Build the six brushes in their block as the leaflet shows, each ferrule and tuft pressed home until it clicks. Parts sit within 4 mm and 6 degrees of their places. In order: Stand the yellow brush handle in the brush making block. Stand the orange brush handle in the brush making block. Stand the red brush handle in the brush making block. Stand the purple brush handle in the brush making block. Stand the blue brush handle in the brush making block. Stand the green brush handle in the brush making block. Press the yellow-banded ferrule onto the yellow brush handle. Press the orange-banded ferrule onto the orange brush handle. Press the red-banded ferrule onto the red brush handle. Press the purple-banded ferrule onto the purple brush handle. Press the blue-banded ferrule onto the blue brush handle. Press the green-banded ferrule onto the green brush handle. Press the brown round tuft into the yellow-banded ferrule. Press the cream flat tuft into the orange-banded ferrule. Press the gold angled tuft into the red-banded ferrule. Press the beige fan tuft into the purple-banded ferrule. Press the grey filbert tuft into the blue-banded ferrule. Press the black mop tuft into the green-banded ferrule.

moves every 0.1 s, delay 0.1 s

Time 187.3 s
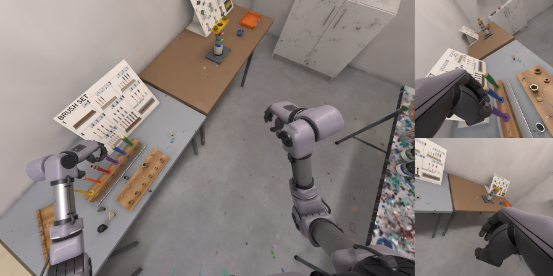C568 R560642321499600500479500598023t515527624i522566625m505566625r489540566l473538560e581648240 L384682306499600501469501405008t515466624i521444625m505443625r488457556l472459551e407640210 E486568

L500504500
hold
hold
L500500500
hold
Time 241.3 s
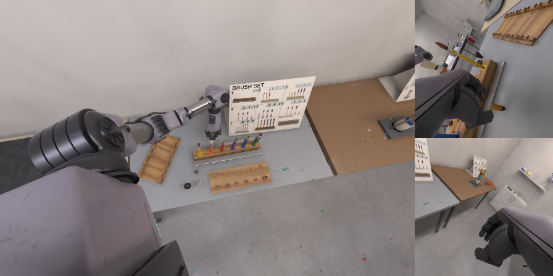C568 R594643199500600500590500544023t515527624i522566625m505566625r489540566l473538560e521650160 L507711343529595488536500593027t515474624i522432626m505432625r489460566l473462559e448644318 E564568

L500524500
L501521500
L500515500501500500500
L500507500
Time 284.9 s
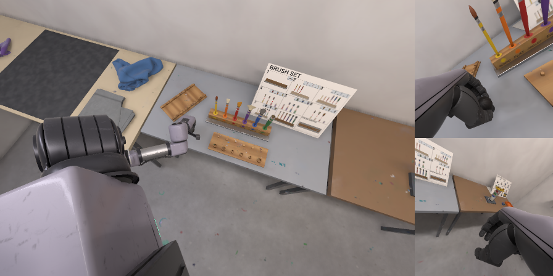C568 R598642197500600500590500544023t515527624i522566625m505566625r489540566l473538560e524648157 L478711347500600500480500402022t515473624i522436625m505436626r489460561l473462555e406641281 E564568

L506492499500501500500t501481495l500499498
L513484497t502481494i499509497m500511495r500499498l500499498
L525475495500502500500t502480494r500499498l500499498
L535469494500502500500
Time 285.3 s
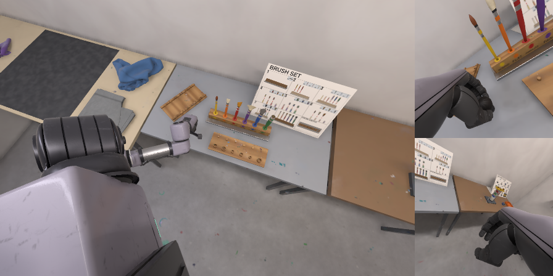C568 R598642197500600501590500544023t515527624i522566625m505566625r489540566l473538560e524648157 L482706346500600500479500402022t515473624i522436625m505437625r488459557l473461553e407642281 E564568

L542465494500502500500
L544465495500502500500r500499499l500499499
L547465495500503500500
L548467496500503500500
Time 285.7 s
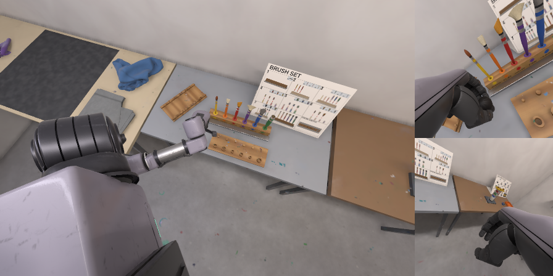C568 R598642197500600500590500544023t515527624i522566625m505566625r489540566l473538560e524648157 L499692344500600500476500403022t515473624i522436625m505437625r488458556l472460551e421649277 E564568

L548468497500502499500
L550468498500502499500
L550471499500502500500
L550473500500502500500
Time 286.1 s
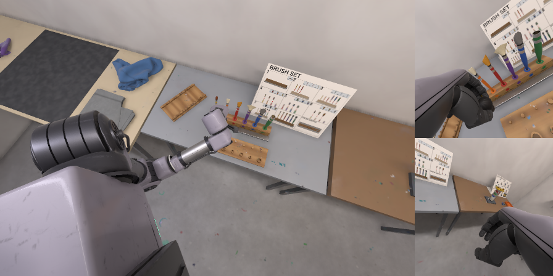C568 R598642197500600500590500544023t515527624i522566625m505566625r489540566l473538560e524648157 L520679343501600500473501404022t515473624i522436625m505437625r488457556l472460551e445653274 E564568

L551475502500502500500
L552476504500502500500
L553477505501502499500
L553480505501502499500
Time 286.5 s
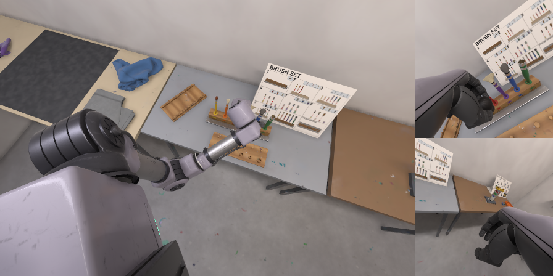C568 R598642197500600500590500544023t515527624i522566625m505566625r489540566l473538560e524648157 L541668344501600500470500405022t515473624i522436625m505437625r488457556l472460551e470651275 E564568

L553484506
L554487508500502500500
L555493509
L550500510500500499500
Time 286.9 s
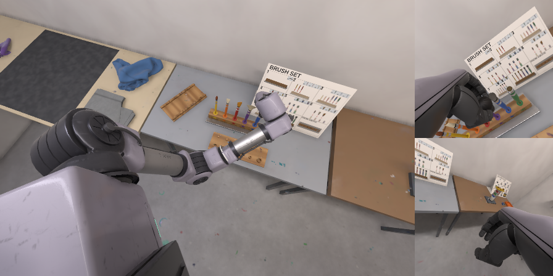C568 R598642197500600500590500544023t515527624i522566625m505566625r489540566l473538560e524648157 L564662347500600501468501405022t515473624i522436625m505437625r488457556l472460551e490642279 E564568

L540511509
L529518508
L514521504
L505519502
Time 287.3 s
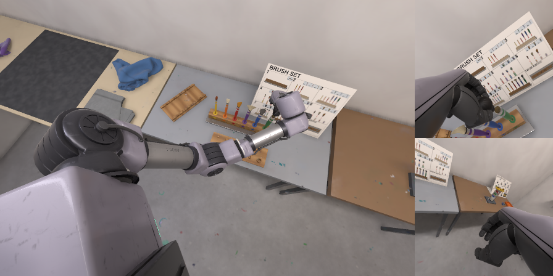C568 R598642197500600500590500544023t515527624i522566625m505566625r489540566l473538560e524648157 L580666350501600500468501405022t515473624i522436625m505437625r488457556l472460551e502634285 E564568

L500512501
hold
hold
hold
L499501500
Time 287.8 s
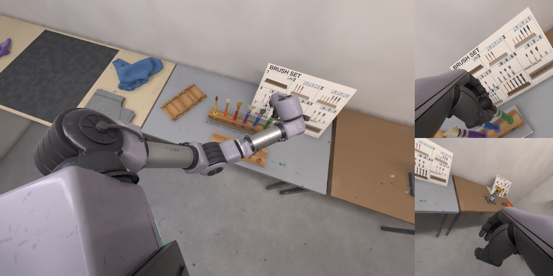C568 R598642197500600501590500544023t515527624i522566625m505566625r489540566l473538560e524648157 L580670351501600501468501405022t515473624i522436625m505437625r488457556l472460551e502634285 E564568

L500502500500499501500
L500503500
L501503500500499500500
L500504500
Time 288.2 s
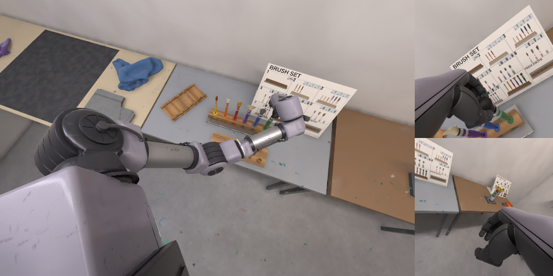C568 R598642197500600501590500544023t515527624i522566625m505566625r489540566l473538560e524648157 L580671351501600501469501405022t515473624i522436625m505437625r488457556l472460551e502634285 E564568

L499504500
L499504500
L500505499
L500505499
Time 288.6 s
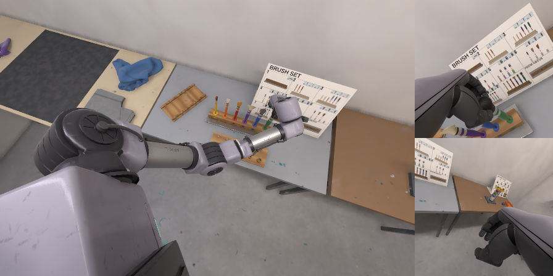C568 R598642197500600501590500544023t515527624i522566625m505566625r489540566l473538560e524648157 L580673351501600501469501405022t515473624i522436625m505437625r488457556l472460551e502634285 E564568

L500505500
L500505500
L500506500
hold
